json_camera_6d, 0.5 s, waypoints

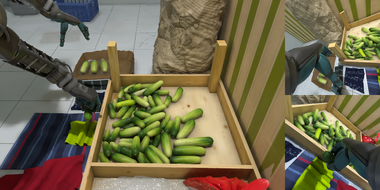R -229 58 969, -6 78 62, 100 3 6, 30, tips 15 23 125, 24 68 125, 6 67 125, -10 43 56. L -300 -241 996, 2 78 63, -84 36 -41, 96, tips 15 12 123, 21 -106 124, 4 -106 125, -13 -107 122. Base. Camera 790, -3 -78 -63
{"right": {"position": [-0.229, 0.058, 0.969], "rotation": [-0.028, -0.624, 0.781, 0.998, 0.032, 0.061], "gripper": 0.030, "thumb": [0.015, 0.023, 0.125], "index": [0.024, 0.068, 0.125], "middle": [0.006, 0.067, 0.125], "ring": [-0.010, 0.043, 0.056]}, "left": {"position": [-0.300, -0.241, 0.996], "rotation": [0.542, 0.517, -0.663, -0.840, 0.356, -0.409], "gripper": 0.096, "thumb": [0.015, 0.012, 0.123], "index": [0.021, -0.106, 0.124], "middle": [0.004, -0.106, 0.125], "ring": [-0.013, -0.107, 0.122]}, "base": [0.000, 0.000, 0.000]}

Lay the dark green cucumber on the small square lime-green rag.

{"right": {"position": [-0.273, 0.132, 1.021], "rotation": [-0.213, -0.613, 0.761, 0.972, -0.054, 0.229], "gripper": 0.015, "thumb": [0.017, 0.042, 0.120], "index": [0.023, 0.059, 0.123], "middle": [0.006, 0.058, 0.121], "ring": [-0.010, 0.043, 0.056]}, "left": {"position": [-0.299, -0.241, 0.997], "rotation": [0.541, 0.517, -0.663, -0.840, 0.356, -0.409], "gripper": 0.096, "thumb": [0.015, 0.012, 0.123], "index": [0.021, -0.106, 0.124], "middle": [0.004, -0.106, 0.125], "ring": [-0.013, -0.107, 0.122]}, "base": [0.000, 0.000, 0.000]}
